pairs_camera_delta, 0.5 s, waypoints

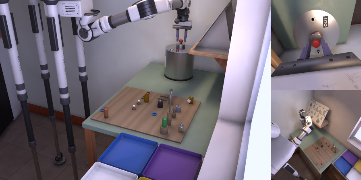R 289 -318 1709, 0 89 45, -94 -15 30, 36. Base. Camera 741, 0 -89 -46

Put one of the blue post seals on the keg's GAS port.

position x=-2 y=-10 z=-10 rotation rx=+0.1 ry=+0.2 rz=+0.1 grip=+8 | base forward=+0 left=+0 turn_left=+0.0
